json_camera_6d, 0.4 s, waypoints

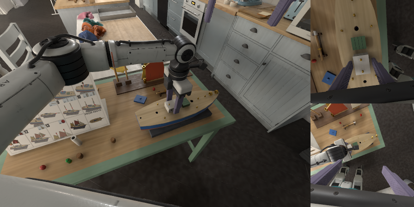R 190 -193 285, 0 63 77, 99 13 -10, 128. L 77 7 572, 0 63 77, 37 72 -59, 60. Base. Head 9 51. Camera 572, 0 -63 -77
{"right": {"position": [0.190, -0.193, 0.285], "rotation": [0.164, -0.764, 0.624, 0.987, 0.127, -0.103], "gripper": 0.128}, "left": {"position": [0.077, 0.007, 0.572], "rotation": [0.928, -0.286, 0.238, 0.372, 0.720, -0.586], "gripper": 0.060}, "base": [0.000, 0.000, 0.000], "head": [0.164, 0.885]}

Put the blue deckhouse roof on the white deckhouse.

{"right": {"position": [0.190, -0.193, 0.284], "rotation": [0.163, -0.764, 0.624, 0.987, 0.127, -0.103], "gripper": 0.128}, "left": {"position": [0.071, -0.024, 0.544], "rotation": [0.913, -0.314, 0.261, 0.408, 0.710, -0.574], "gripper": 0.060}, "base": [0.000, 0.000, 0.000], "head": [0.164, 0.885]}
